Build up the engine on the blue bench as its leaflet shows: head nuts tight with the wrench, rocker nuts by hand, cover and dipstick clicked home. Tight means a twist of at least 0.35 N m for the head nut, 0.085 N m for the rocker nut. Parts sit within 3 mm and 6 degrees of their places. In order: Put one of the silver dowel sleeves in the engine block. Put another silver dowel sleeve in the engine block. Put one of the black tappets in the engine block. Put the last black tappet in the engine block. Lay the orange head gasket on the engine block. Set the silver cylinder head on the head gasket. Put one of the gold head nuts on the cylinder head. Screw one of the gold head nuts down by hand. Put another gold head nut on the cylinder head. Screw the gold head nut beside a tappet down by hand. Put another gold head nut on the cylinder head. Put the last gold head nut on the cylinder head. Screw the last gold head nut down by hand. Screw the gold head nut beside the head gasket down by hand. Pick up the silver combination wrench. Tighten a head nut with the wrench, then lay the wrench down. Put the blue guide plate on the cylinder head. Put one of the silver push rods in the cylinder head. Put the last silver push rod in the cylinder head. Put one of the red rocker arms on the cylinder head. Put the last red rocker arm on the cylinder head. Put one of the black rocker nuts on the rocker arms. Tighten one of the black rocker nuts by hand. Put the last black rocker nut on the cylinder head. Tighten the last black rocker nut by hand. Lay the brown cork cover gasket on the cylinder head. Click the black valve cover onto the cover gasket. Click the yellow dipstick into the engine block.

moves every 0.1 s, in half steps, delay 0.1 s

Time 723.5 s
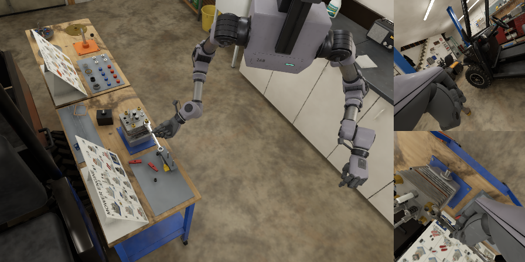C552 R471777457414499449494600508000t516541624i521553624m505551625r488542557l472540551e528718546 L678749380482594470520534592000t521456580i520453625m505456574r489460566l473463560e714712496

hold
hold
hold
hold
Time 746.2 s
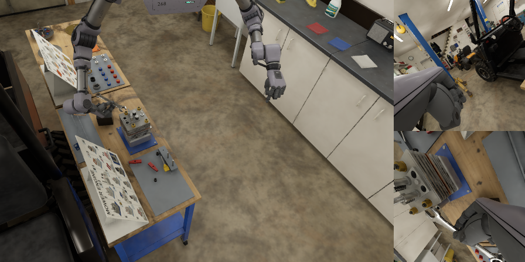C552 R411776500561504579507599489000t515540624i521553625m505552626r488542557l472540551e387693524 L604721471496594465481534592000t521456580i520453625m505456574r489460566l473463560e590684591

R503502493499498504500
R503502493499498504500
R505502493500498502500
R505500493
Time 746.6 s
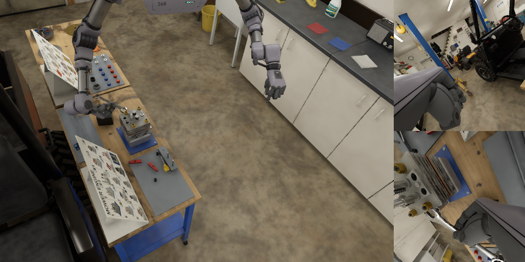C552 R412777498560506580505599489000t515540624i521553625m505552626r488542557l472540551e388694524 L604721471496594465481534592000t521456580i520453625m505456574r489460566l473463560e590684591

R505498495
R505500495
R505500495
R505500495
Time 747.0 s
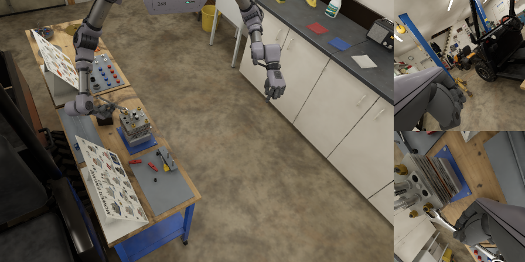C552 R412777498559506580505599489000t515541624i521552625m505551625r488542557l472540551e389695523 L604721471496594465481534592000t521456580i520453625m505456574r489460566l473463560e590684591

hold
hold
Rt502505499
hold
hold
